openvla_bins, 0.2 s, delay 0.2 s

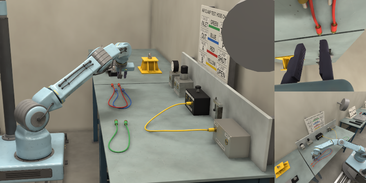R -103 -88 2237, -12 70 70, -97 6 -23, 27. Base. Camera 1519, 2 -95 -30

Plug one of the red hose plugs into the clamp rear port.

123 136 148 128 136 130 94 128 128 128
